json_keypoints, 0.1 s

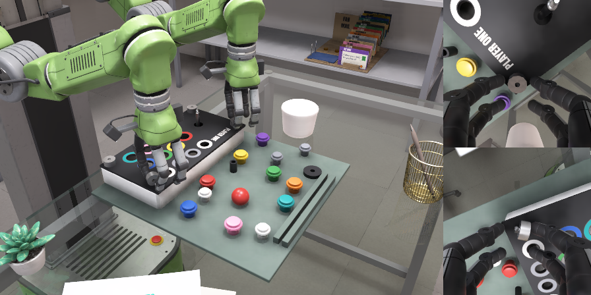R 459 -133 71, 0 0 -100, -93 37 0, 31, tips 19 -23 146, 18 24 147, -18 23 146, -18 -23 146. L 474 132 72, 0 0 -100, -72 69 0, 31, tips 18 24 146, 18 -24 147, -18 -23 147, -18 23 147. Base. Camera 912 -600 551, -47 69 -55, 84 55 -2
{"right": {"points": [458.8, -132.6, 190.9, 482.6, -142.3, 70.9, 435.0, -123.4, 70.9], "thumb": [18.8, -23.3, 146.5], "index": [18.4, 23.9, 146.7], "middle": [-18.4, 23.5, 146.4], "ring": [-18.4, -23.3, 146.4]}, "left": {"points": [474.4, 131.7, 192.1, 455.6, 149.9, 72.2, 492.6, 114.3, 72.0], "thumb": [18.3, 23.7, 146.3], "index": [18.4, -23.6, 146.6], "middle": [-18.4, -23.2, 146.7], "ring": [-18.4, 23.0, 146.8]}, "base": [0.0, 0.0, 0.000]}

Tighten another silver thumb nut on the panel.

{"right": {"points": [452.4, -129.2, 190.3, 477.9, -125.9, 70.3, 427.0, -132.9, 70.3], "thumb": [18.8, -23.2, 146.5], "index": [18.4, 23.8, 146.8], "ring": [-18.4, -22.6, 146.0]}, "left": {"points": [469.0, 138.4, 191.4, 443.7, 144.9, 71.6, 493.1, 132.2, 71.3], "thumb": [18.9, 23.0, 146.5], "index": [18.4, -23.9, 146.2], "middle": [-18.4, -23.1, 146.8], "ring": [-18.4, 23.2, 146.8]}, "base": [0.1, -0.1, 0.000]}
